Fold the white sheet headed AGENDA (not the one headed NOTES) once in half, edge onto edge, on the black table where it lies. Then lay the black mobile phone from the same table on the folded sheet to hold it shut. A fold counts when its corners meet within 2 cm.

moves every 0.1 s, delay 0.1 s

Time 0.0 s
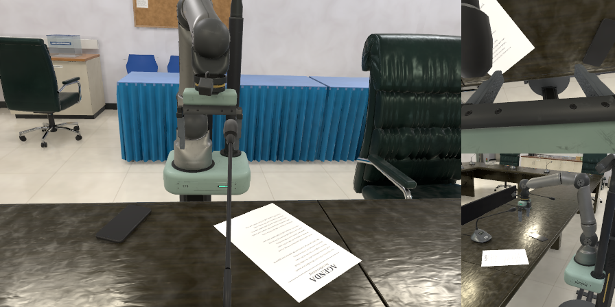C522 R488564419500600500400500496110e471491507

hold
R500498500
R500494500e500494500
R500488500e500487500
R500482500e500481500
R500478500e500479500
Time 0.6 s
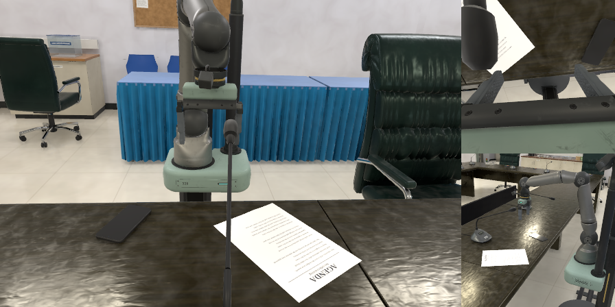C522 R488560419500600500400500496110e471489507

R500474500e500479501
R500476500e500480501
R500479500e500480500
R500481500e500480500
R500480500e500480500
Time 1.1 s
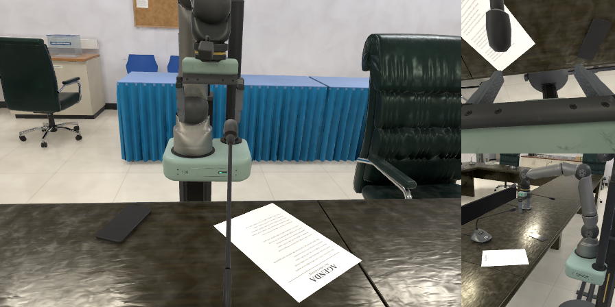C522 R488547419500600500400500496110e471477507

R500481500e500480500
R500481500e500480500
R500480500e500480500
R500480500e500480500
R500480500e500480500
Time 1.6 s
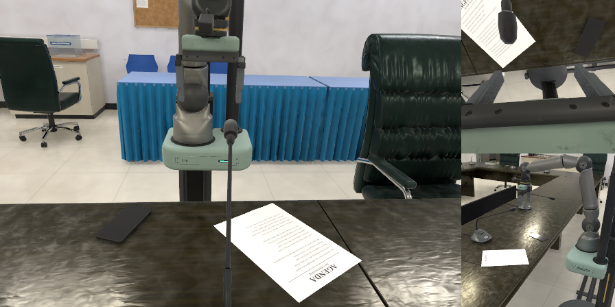C522 R488536419500600500400500496110e471466507

R500480500e500480500
R500480500e500480500
R500481500e500480500
R500481500e500480500
R500483500e500480499
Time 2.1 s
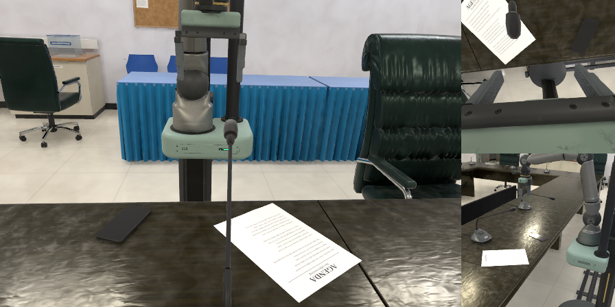C522 R488525419500600500400500496110e471455507

R500488500e500482499
R500495500e500490499
hold
hold
hold
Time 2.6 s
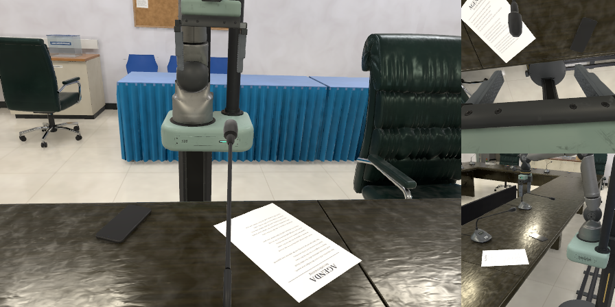C522 R488521419500600500400500496110e471448507

hold
R505509507500504500494
R511520515500509500484
R518533522500514500500
R523544526500518500474
R526550525500519500500
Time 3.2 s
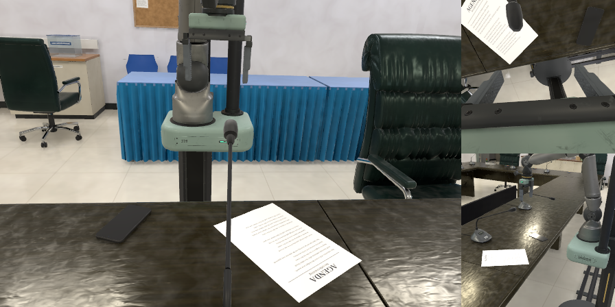C522 R493529425500600500400500509110e472447510

R526552521500518500464
R527554515500518500500
R528554510500518500490
R528555502500518499500
R528555495500518499491
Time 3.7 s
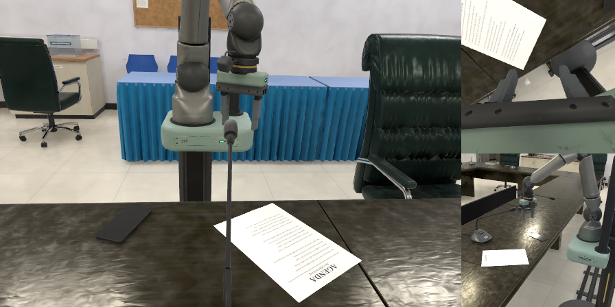C522 R507559436499600500410499543065e477449504

R527554488500517500500
R526553482499516500492
R524551477499515500500
R523549473499514500494
R520546470499513499500
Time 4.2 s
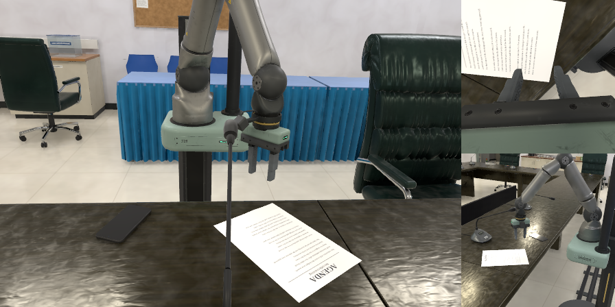C522 R522589429499600500428499569048e492463481

R517542470499511499500
R512537472500508500500
R510533476500505500500
R506526484
R503517492
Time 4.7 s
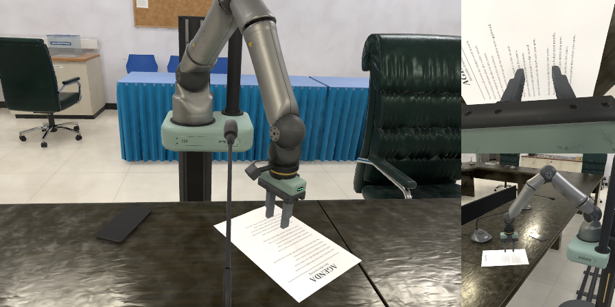C522 R531611415499600501442499581042e503482464

R501508496
hold
hold
hold
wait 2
R500502500
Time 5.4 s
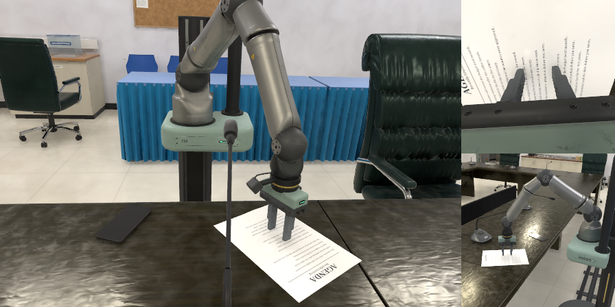C522 R532616412500600500442500582042e505486461

R500504500
R500505500
R500504500
R500504500
R500504500
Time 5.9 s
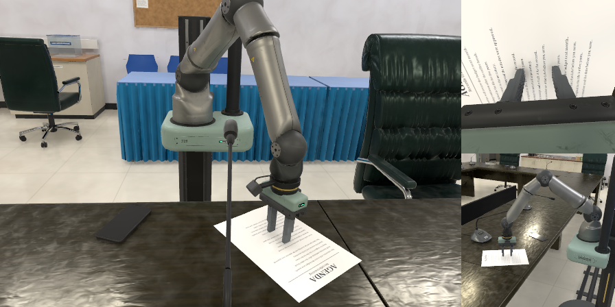C522 R532618412500600500442500582042e505488460

R500505500
R500505500
R500505500
R499505501500500500497
R500500500
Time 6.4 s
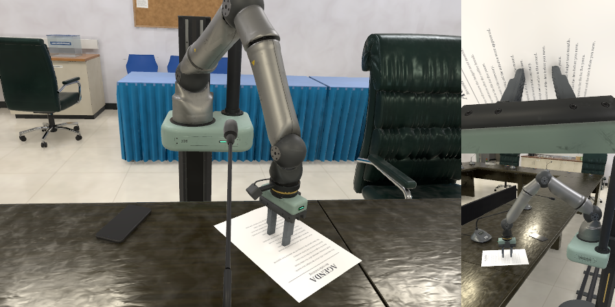C522 R532620412500600500442500582042e506489460

hold
hold
hold
hold
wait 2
R499500501e508500504
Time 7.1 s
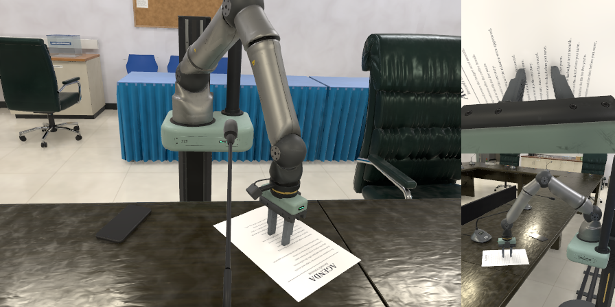C522 R532620412500600500442500582039e506489460

Re515500508
Re518501509
Re519502510
Re519503510
R501501500
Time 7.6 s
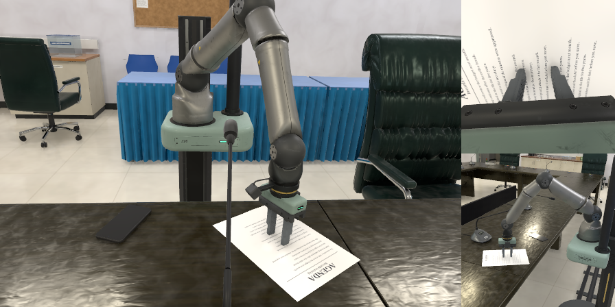C522 R532620412500600500442500582039e513489464

R501502500
R501503506500504500500
R502503514500508500500
R504503522500514500500
R504503527500521500500
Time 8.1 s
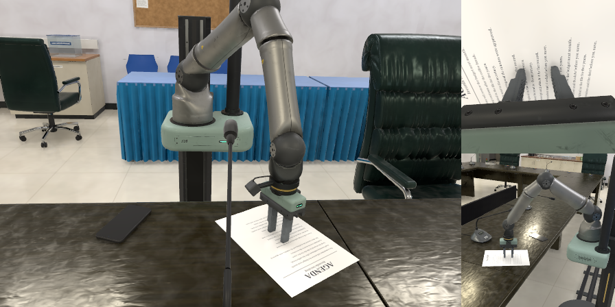C522 R532620416500600500449500586039e516488467

R504503529500524500500
R505503528500524500500
R505503528500524500500
R505503530500524500500
R503503526500519500500
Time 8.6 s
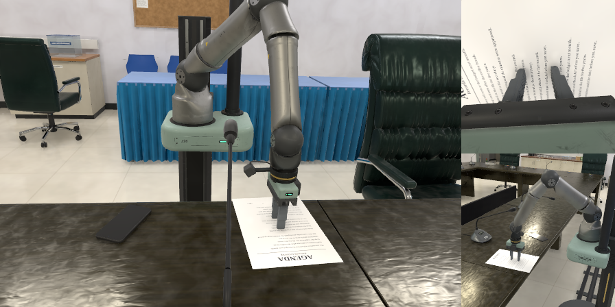C522 R534620431500600500491500600038e523484476

R503502519500512500500
R502496513499506500500
R501488510497502500500
R501483516490500501500
R503485526482500502500
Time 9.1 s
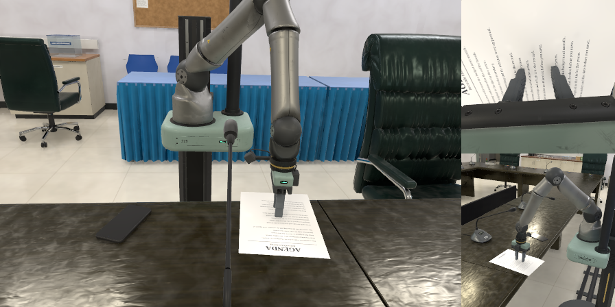C522 R535616439500600495507505600039e525480483

R504488535476500502500
R504492538474500503500
R504495540473500503500e535508576
R504497540472500503500e532516575
R501501537474500503500e531526573
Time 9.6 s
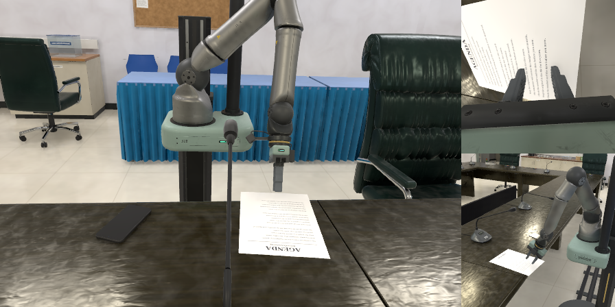C522 R537611459497587451506549587039e536475516

R502506535477500503500
R502512527480500502500
R501517519484500501500e521539532
R500518509490500501500e516530508
R500516500e511522500
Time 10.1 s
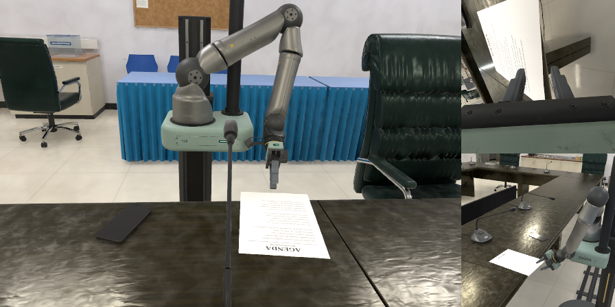C522 R538617474495563423504578563039e549493548

R500510498499500500500e506512499
hold
hold
R501501493500499500503
R501503486
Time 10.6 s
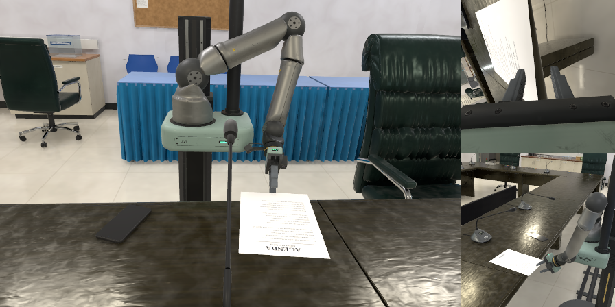C522 R538620473495561421504579561039e552499548

R500503482500499500500
R499501481
R499500482
R500500487500499500485
R500498495
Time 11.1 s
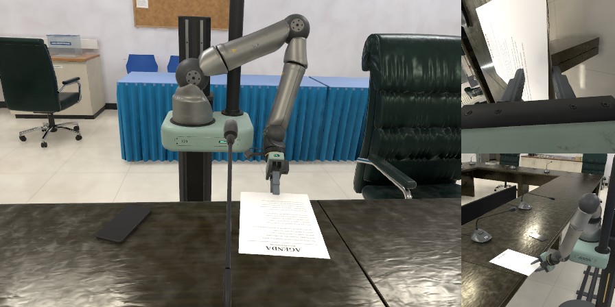C522 R538621464496561421503579561042e554501540

R500496501500500500478
R500494503
R501493503500500500493
R500493503
R500493503500500500495e497494507
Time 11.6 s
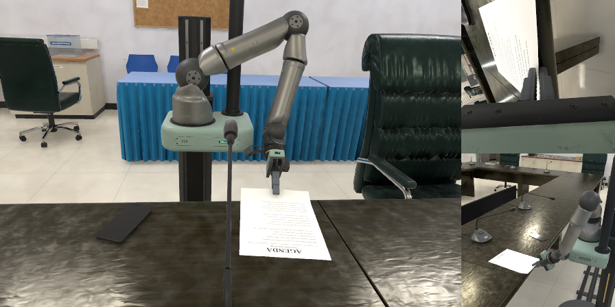C522 R538618464497561421503579561005e553498540

hold
R500497500501500500500
R500492498504500500500
R500484497508500500500
R499478494514500499500
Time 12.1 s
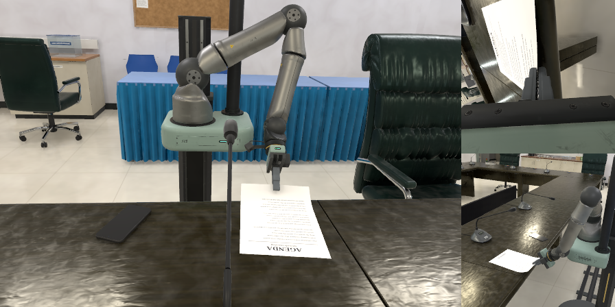C522 R538614464497565424503576565002e551494540

R499474491520500498500
R499474488524501498500
R498476486525500499500
R500478483525500498500
R500478481525500498500
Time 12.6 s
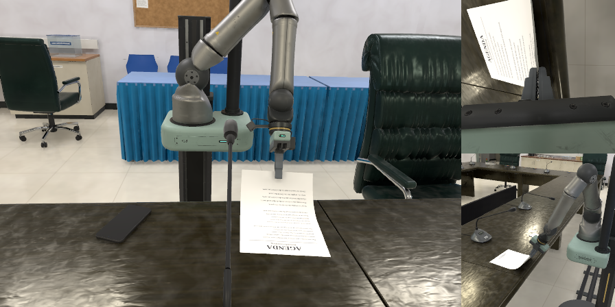C522 R537601458498589455504545589002e533470528

R500479480523500498500
R498482477522500499500
R497485475521500499500
R497487474520500499500
R498490472519500498500
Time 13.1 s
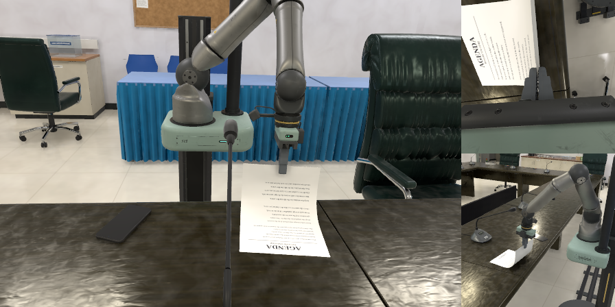C522 R537590445500600496505504600002e533471518

R498493471517500498500
R498498470515500499500
R498503469512500499500
R498508469510500499500
R498510469508500499500
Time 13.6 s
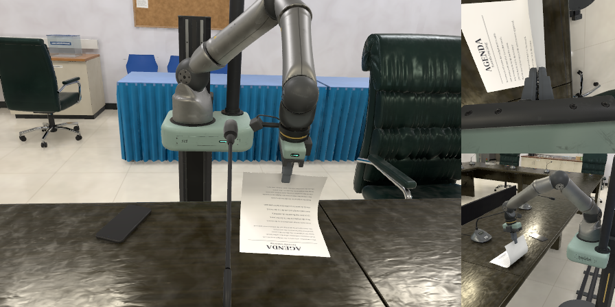C522 R536589429501597524505476597002e534482493

R498514470506500499500
R498517472505500499500
R499516478
R499514483502501500500
R500508491
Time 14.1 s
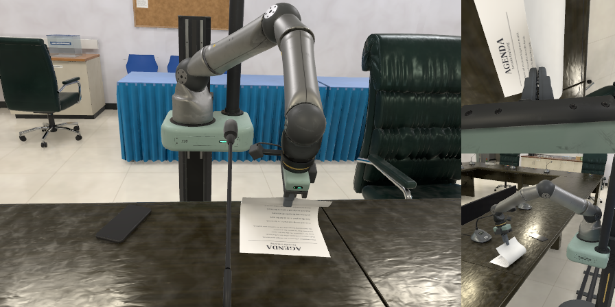C522 R535597414502594534504466594002e532497474

hold
hold
hold
hold
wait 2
R499507496
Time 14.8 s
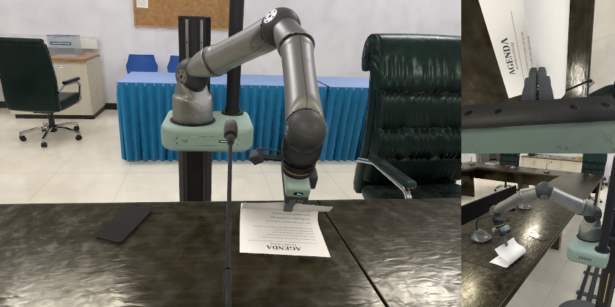C522 R535598412502594534505466594002e531500472

R499514491499499500500
R499520487498499500500
R499522487496500500500e503517493
R499523487494500500500
R500522489493500500500
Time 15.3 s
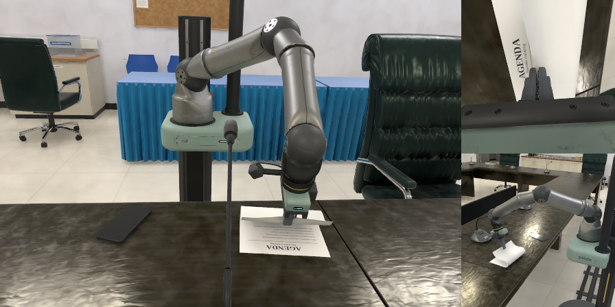C522 R535606408501595531504469595002e532506468

R499519491490500500500
R500517492488500501516
R500511492486500501500
R499507491486500501519
R499504490486500501500
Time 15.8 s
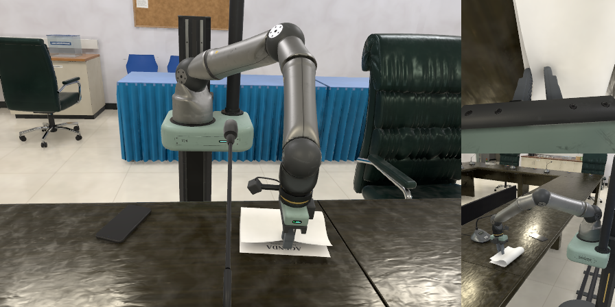C522 R535616402501599512504488599018e535508471

R499504490487500501500
R499503494490500501500
R500502498494500500484
R501501503499500500500
R501501508503500500480
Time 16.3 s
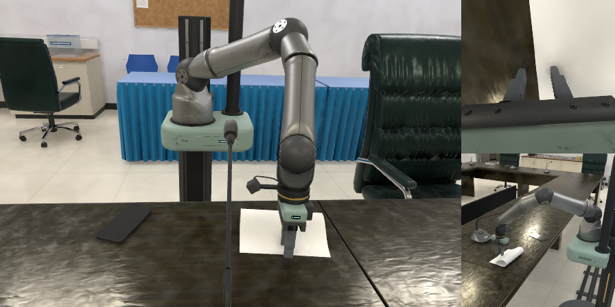C522 R534618399500600492504508600028e538505476

R501501509507500500500
R500502508510500499500e498509493
R500503505511500499500e496511490
R500503503509500500500
R500502502505500500500
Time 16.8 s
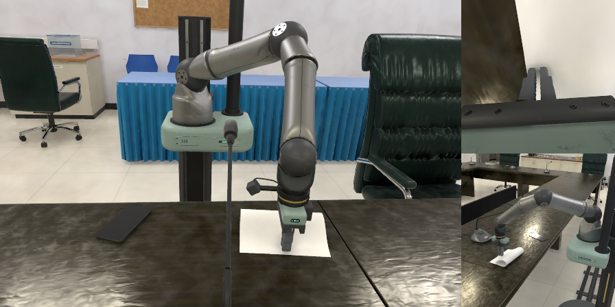C522 R535619402501600505504495600006e537508473

R500501501502500500503
R500500500501500500497
R500500500500500500497
R500500500
R500500500500500500505
